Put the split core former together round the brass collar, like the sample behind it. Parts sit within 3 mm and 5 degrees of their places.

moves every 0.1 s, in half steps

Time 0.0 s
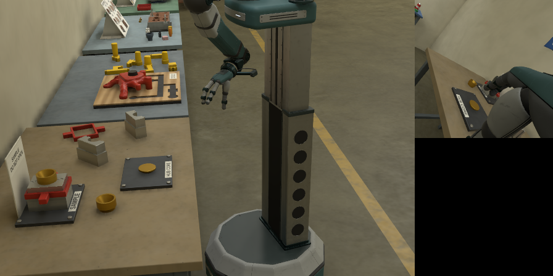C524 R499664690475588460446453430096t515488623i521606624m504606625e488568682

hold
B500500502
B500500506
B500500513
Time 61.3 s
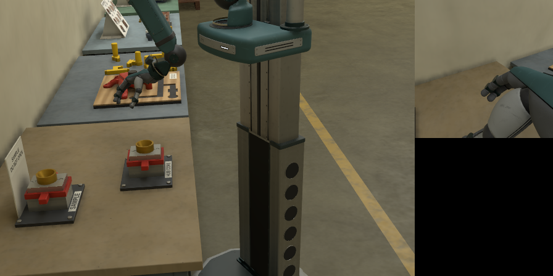C524 R420648668453575454431501573072t515503624i521590626m504591625e436527675

R465458582500522500500
R479472557500516500500
hold
hold
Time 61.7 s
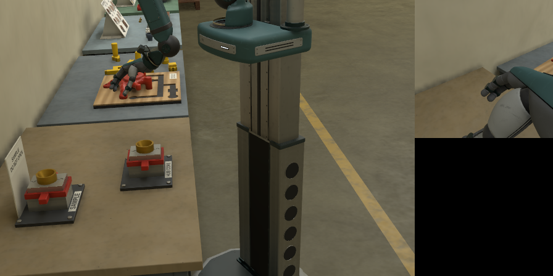C524 R415642679448575460440501580072t515503624i521590626m504591625e441519683

hold
hold
hold
hold
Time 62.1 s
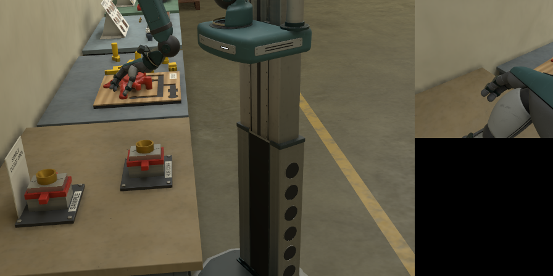C524 R415642679448575460440501580072t515503624i521590626m504591625e441519683

hold
hold
hold
hold
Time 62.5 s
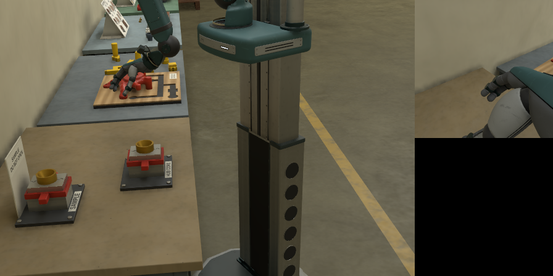C524 R415642679448575460440501580072t515503624i521590626m504591625e441519683

hold
hold
hold
hold
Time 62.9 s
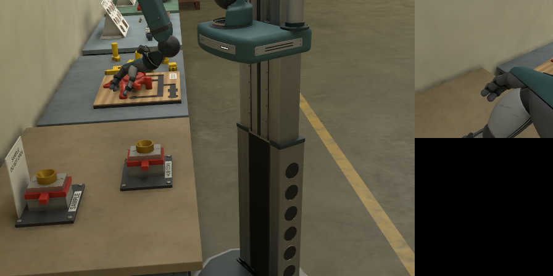C524 R415642679448575460440501580072t515503624i521590626m504591625e441519683

done
